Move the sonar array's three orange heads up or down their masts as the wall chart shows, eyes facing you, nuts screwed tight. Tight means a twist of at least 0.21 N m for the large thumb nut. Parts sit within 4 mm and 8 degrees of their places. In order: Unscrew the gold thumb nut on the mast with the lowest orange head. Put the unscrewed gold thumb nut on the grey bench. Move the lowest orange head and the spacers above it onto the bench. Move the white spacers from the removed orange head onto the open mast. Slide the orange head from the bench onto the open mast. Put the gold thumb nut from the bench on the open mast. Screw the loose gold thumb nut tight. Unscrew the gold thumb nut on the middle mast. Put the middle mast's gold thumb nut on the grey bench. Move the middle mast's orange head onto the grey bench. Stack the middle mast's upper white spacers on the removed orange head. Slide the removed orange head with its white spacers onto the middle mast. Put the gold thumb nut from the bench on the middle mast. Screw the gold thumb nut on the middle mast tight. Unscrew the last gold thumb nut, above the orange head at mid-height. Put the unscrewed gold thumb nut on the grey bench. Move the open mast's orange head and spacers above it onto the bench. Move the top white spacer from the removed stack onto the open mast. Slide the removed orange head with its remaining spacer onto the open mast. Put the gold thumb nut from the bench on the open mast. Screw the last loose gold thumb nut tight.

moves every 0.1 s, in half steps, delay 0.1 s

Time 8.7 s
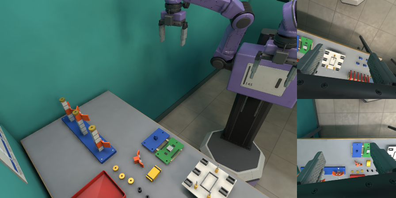C540 R524582445500600500583500444094e600560456 L601594378500600500583500444094e680569378

hold
R500494500 L500494500
R500482500e500482500 L500482500e500482500
R500462500e500464500 L500462500e500464500
R500446500e500448502 L500444500e500448502
R502436500e496444507 L502436500e501442504
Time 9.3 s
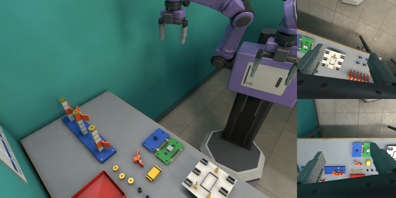C540 R524579445500600500583500444094e600558457 L601591378500600500583500444094e680567379

R502438500e497444505 L502438500e501442504
R500440500e500444502 L500442500e502444502
R500450500e503448495 L500452500e499448496
R500466500e506456493 L500466500e502458492
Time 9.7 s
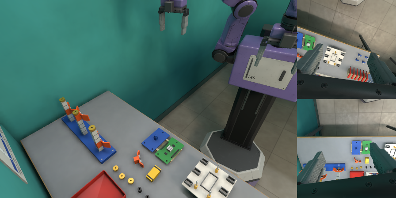C540 R524568445500600500583500444094e599548457 L602580379500600500583500444094e680557379

Re506476493 L500484500
hold
hold
hold
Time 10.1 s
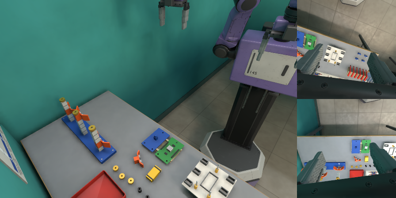C540 R524564445500600500583500444094e600542456 L602576379500600500583500444094e680551378

R500498500 L500498500
hold
R500500500
R500508500500498498500
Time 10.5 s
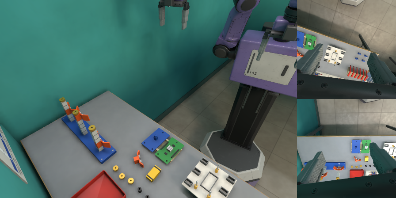C540 R524564445500600500583500444094e600542456 L601576379500600500583500444094e680551378

R502526500500494492500
R504548501497490485500
R508572502497486477500
R514594503494480470500
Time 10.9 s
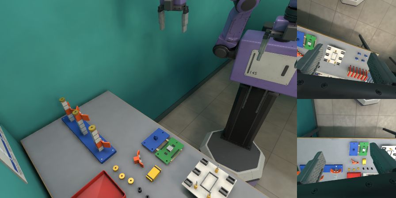C540 R524569445506600499585495447094e600542456 L602576378500600500583500444094e680551378

R523614505494476464500
R537632508491472459500
R555646512488470452500
R578664520488470442500
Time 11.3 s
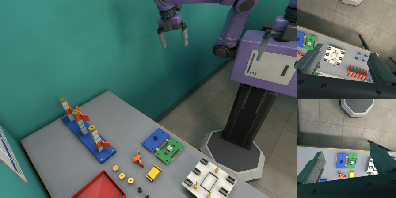C540 R529590446528596498588474460094e597543455 L601576378500600500583500444094e680551378

R604684530498470428500e443504506
R625682538516470420500e415506522
R630656542532466421500e392508541
R624620540538458431500e383516554
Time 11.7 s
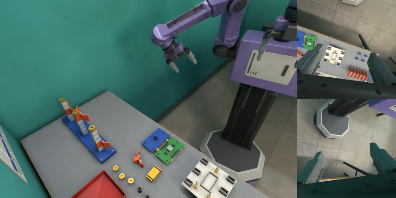C540 R547621451566575507574438474094e588544456 L602576378500600500583500444094e680551378

R614590538535446444500e382524561
R605568534526438457500e387534567
R594552527513432470500e392542572
R578542520498430481500e401548574
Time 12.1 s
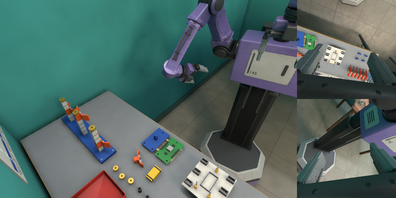C540 R567637458578544544557420481094e568547466 L601576378500600500583500444094e680551378

R564536508483432494500e409554576
R548532496470438504500e419560576
R537526482460448512500e429562576
R527520471453458516500e441562573
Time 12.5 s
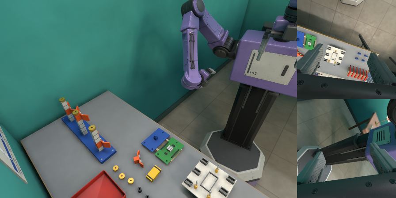C540 R578644459556547568555417512094e552556479 L601576378500600500583500444094e680551378

R519514463450468520500e452560567
R512508458450476520500e459558563
R506502456453484518500e467554554
R503498458455490517500e475548548
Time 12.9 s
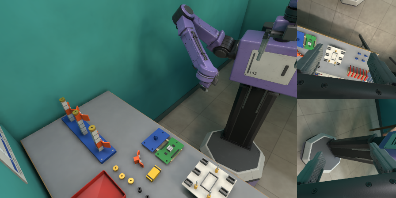C540 R581646452536572560558433546094e542567490 L602576378500600500583500444094e680551378

R500496463462494514500e483540539
R500494471471498510500e487532530
R499494479480500506500e494520519
Re495510511
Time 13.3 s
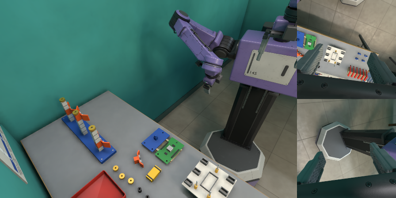C540 R581645446528586543561449561094e539574497 L602576379500600500583500444094e680551378

R501500496
hold
hold
hold
hold
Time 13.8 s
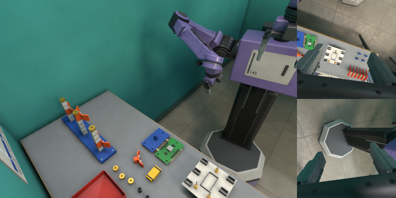C540 R581645445527587541562451562094e538575499 L601576378500600500583500444094e680551378

L499502494498500500500
R500500500500500502500 L497506479494498501500
L495512458485496503500
L492520435477496503500
L491524412469496503500
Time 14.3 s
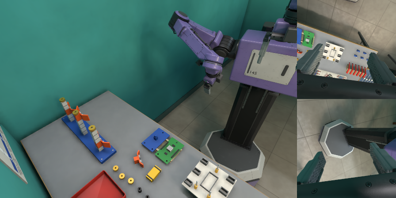C540 R581645445527587541562452562094e538575499 L601577374499600495583498445094e680551378

L490526389460494503500
L491526369452494505500e507514477
L493524349444496504500e511518472
L497522331438498502500e511520470
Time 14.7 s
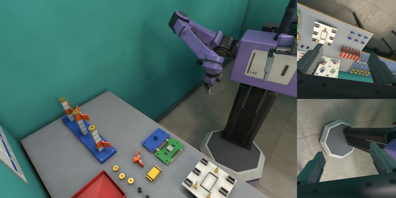C540 R581645445527587541562452562094e538575499 L599582355498596471585487449094e681553376

L500514320430502501500e513520470
L503506314423508497500e515522469
L501494314417514494500e516524467
L500488320415520487500e518526465
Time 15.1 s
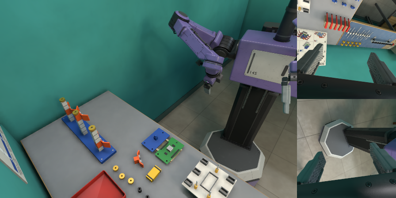C540 R581645445527587541562452562094e538575499 L599584324497576435584467457094e682556370

L492484334412530482500e519530463
L482488354412540474500e523532462
L468496380413550468500e525536461
L453516409417560459500
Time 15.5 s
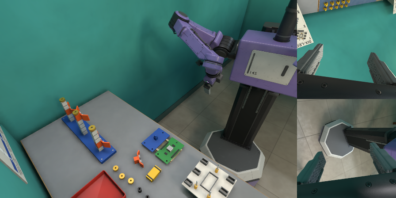C540 R581645445527587541562452562094e538576499 L597582295489535407571438468094e685561364

L443540442427570453500
L441562472439576451500
L450566493458576458500
L471552502478572470500e566532470
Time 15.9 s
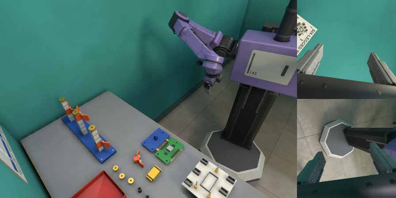C540 R581645445527587541562452562094e538575499 L588588285455503411539411478094e690568357

L495522503498564483500e579526477
L518492504509560496500e588524483
L533470509514556503500e595528487
L548460515515556505500e596530491
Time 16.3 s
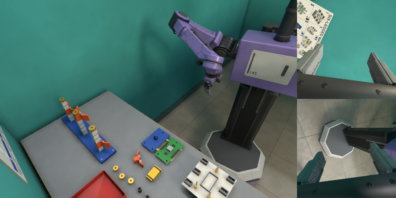C540 R581645445527587541562452562094e538575499 L587592285426506433520407469094e702573353

L561456522513556507500
L574454527511556507500
L582458535505556505500
L580466547494556499500
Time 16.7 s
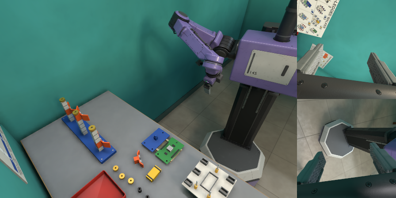C540 R581645445527587541562452562094e538575499 L597585289408507461511410457094e719578352

L565486558476558486500e552536504
L540512567455562473500e523530497
L516546567434566458500e494522490
L500576564417568449500e467514482
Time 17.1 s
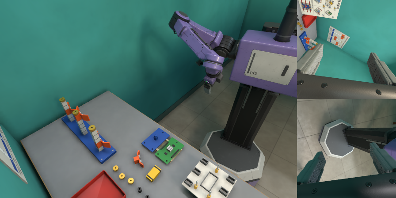C540 R582645445527587541562452562094e538575499 L607584299401513493489405472094e729584353

L499598551410570443500e451512479
L507610534413570441500e442516477
L521614517419568443500e443516479
L535612500427564442500e445518481
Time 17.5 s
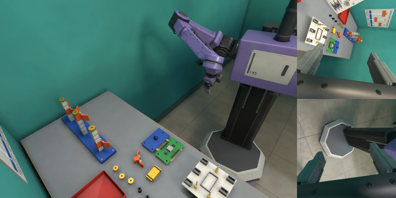C540 R581645445527587541562452562094e538575499 L608600307414548516459415533094e722587349

L544606485435562444500e448518486
L553596475442558446500e450520487
L557586468450554448500e453520489
L559574464456548449500e457522490
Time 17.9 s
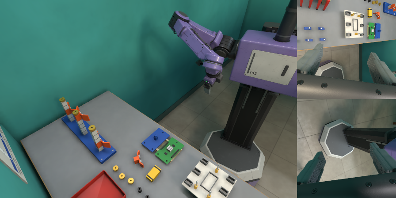C540 R581645445527587541562452562094e538575499 L616619305442580518457452577094e713590347

L560564462462544450500e462522494
L560554462469540454500e464522494
L555544463475536457500e464522494
L553536465480532463500e470518495
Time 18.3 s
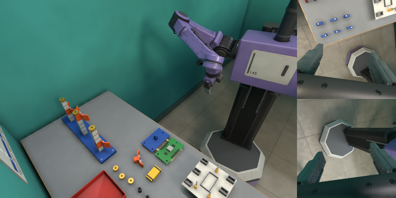C540 R581645445527587541562452562094e538575499 L626630298472595510471482594094e706594345

L546528469483526467500e476516497
L541522472486522472500e482510498
L532516478489518475500e482512500
L526512483492514480500e484510498
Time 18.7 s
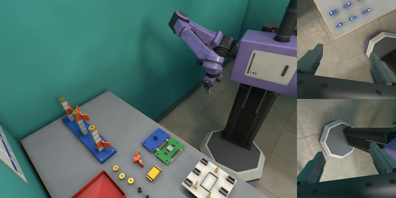C540 R581645445527587541562452562094e538575499 L634635293492600503485496599094e702597344

L517510489495510487500
hold
L505502497498502498500
hold
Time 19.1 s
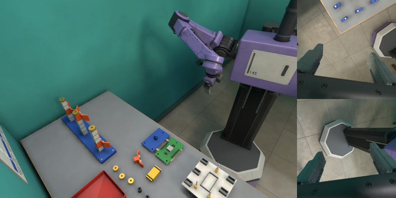C540 R581645445527587541562452562094e538575499 L637637291499600500490500600094e700598344

hold
hold
B501500499
B503500494
B507500485
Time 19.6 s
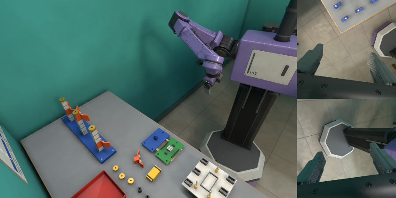C540 R581645445527587541562452562094e538575499 L637636291500600500491500600094e700598344

B512500475
B517499465
L494502499500500498500 B522499456
R498500502 B526499448
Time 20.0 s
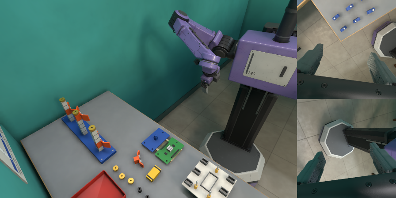C540 R578645447529587539566452558094e538575503 L624636289499600500497500600094e690598338

R498500502 L496500501 B530498441
B533498433
L496500502 B536498427
B538497423
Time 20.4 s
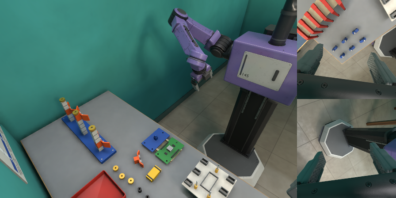C540 R569645452535587534575452546094e539575514 L588636289500600500513500599094e660598327

B540497418
B542497416
L498498502 B543497415
R500500502 B543496412
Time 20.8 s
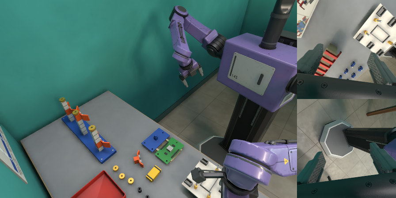C540 R557645461542587525583452528094e542575528 L539637298500600500535500594094e618598319

B543496413
B542496416
B541497420
L503500501 B538497423
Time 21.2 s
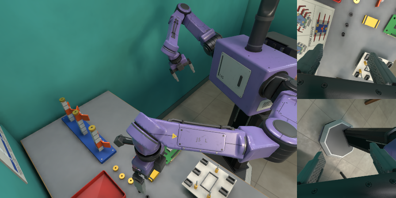C540 R548645474547587514587452507094e550576543 L489637321500600500557500582094e572598321

B536497428
B533497433
B530498442
L502498499 B526498450
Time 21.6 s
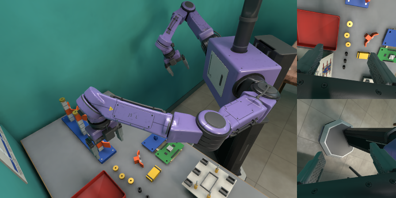C540 R543645487549587504587452488094e559576553 L453637349500600500573500568094e534598332

B522498457
B517499465
R501498499 L504498499 B512499475
B508499484
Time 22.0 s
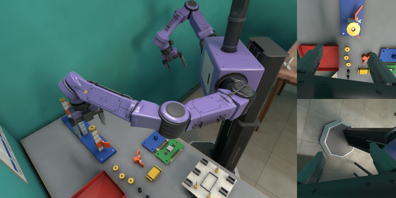C540 R540645495549587497585452477094e566576559 L434637369500600500581500558094e512598342

R500498497 L504498496
R500500497
hold
hold
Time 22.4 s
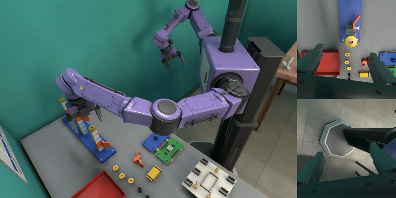C540 R540645496549587496584452475094e566575559 L431637373500600500583500556094e508598344

L500500500
hold
hold
hold
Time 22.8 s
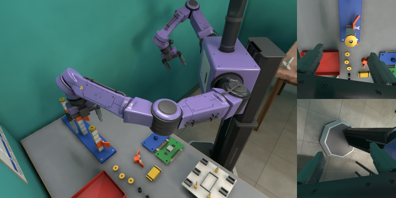C540 R540645496549587496584452475094e566575559 L431636374500600500583500556094e508598344

hold
E508502
E530507
E562514
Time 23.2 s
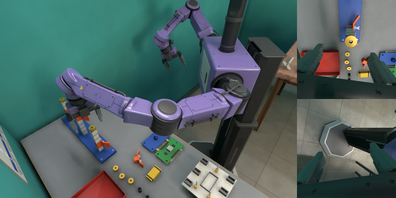C540 R540645496549587496584452475094e567575559 L431637374500600500583500556094e508598344

E597522
E626529
E646533
E653535
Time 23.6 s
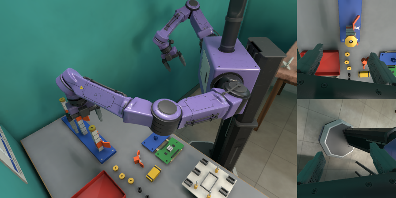C540 R540645496549587496584452475094e567575559 L431637374500600500583500556094e508598344

E648534
E630530
E601523
E565515
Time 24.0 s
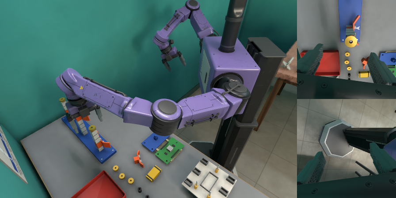C540 R540645496549587496584452475094e567575560 L431637374500600500583500556094e508598344

hold
hold
hold
hold
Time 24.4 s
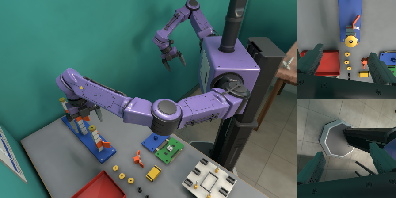C540 R540645496549587496584452475094e567575559 L431637374500600500583500556094e508598344

hold
hold
L498516514
L496532526500500500460
L495546528500500500460
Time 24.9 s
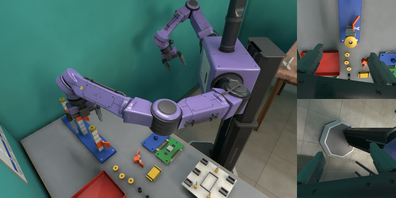C540 R540645496549587496584452475094e567575559 L431638375500600500583500556094e507598344

L495546522500500500460
L496540511
L499528504
L500516500
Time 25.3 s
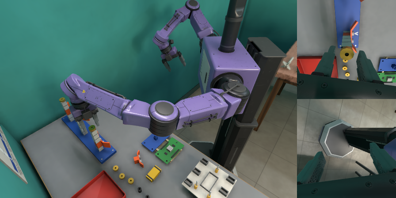C540 R540645496549587496584452475094e567575559 L430646378500600500583500556046e506601346

L501508498500500500460
L502504501500500500460
L499502497500500500490
L499502497500500500490
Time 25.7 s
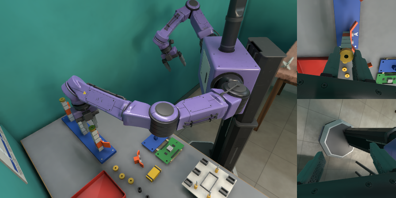C540 R540645496549587496584452475094e567575559 L430647378501600500583499556028e506602346

L499502497500492500490
L498502499500450500500
L498502499500402500500e503490499
L498502499500368500500
L500502500500356500500
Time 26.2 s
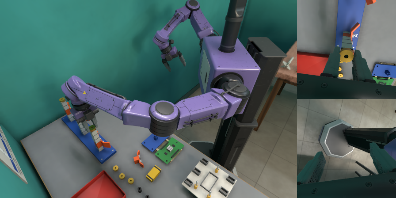C540 R540645496549587496584452475094e567575559 L430647378500600500567499574028e506601346

L500502500500354500500e503480499
L500502500498354499500
L500502500498354499500
L501502503498354499500e503478505
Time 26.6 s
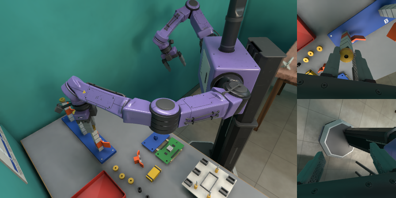C540 R540645496549587496584452475094e566575559 L430647378500600500486500599028e507598345

L501502503500354500500
L499502504501354498500
L499502504501354498500e503478509
L499502504500354500500
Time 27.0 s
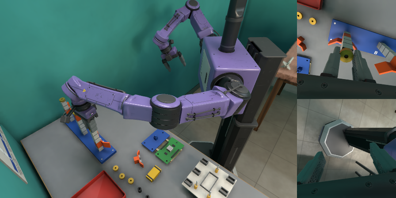C540 R540645496549587496584452475094e566575559 L430647377500600500414500552028e508593346

L498502506500354500500
L496502505500354500500e503478509
L496502505500354500500
L497502503500354500500
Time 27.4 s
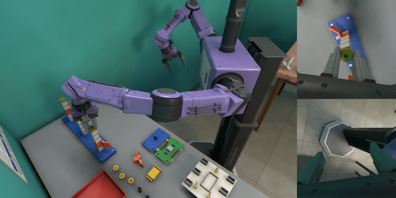C540 R540645496548587496584452475094e567575559 L430647378500600500406500467027e508589348

L497502503500354500500e505476512
L495502503500354500500
L495502503500354500500
L495502503500354500500e503478518
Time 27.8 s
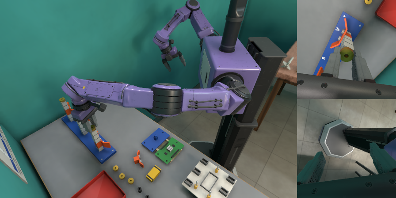C540 R540645496548587496584452475094e567575559 L430647378501600500466500406027e509585350

L495502503500354500500
L495502503498354499500
L495502503498354499500e505476525
L496502501498354499500
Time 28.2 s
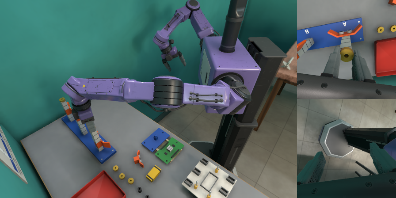C540 R540645496548587496584452475094e567575559 L430647378500600501551500414027e509580353

L496502501498354499500e503480522
L496502501498362499500
L496502501498402499500
L496502501500450500500
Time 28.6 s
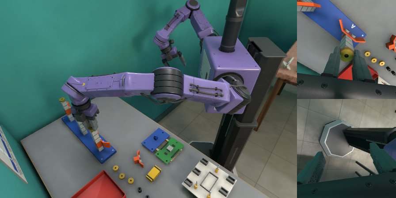C540 R540645496548587496584452475094e566575559 L430647378501600500599500485027e510577357

hold
L496502501499498502500
hold
hold
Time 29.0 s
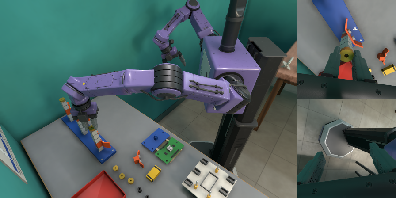C540 R540645496548587496584452475094e566575560 L430647378501600500600499507027e510575359

L498502499500500500500 B500500500
hold
hold
hold
L497502501499552502511
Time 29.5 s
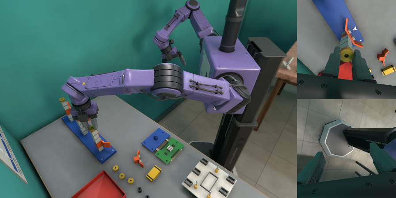C540 R540645496548587496584452475094e566575560 L430647378501600500600499508027e510575358

L497502501499600502500
L497502501500638500500e497522476
L500498500500644500500
L500498500500644500500
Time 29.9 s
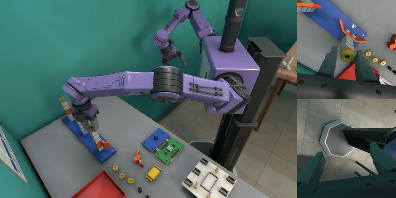C540 R540645496549587496584452475094e566575560 L430647378500600500593500463038e510577356

L500498500502644501500e497524476
L500500500500644500500
L500500500500644500500
L500502500500644500500e495528482
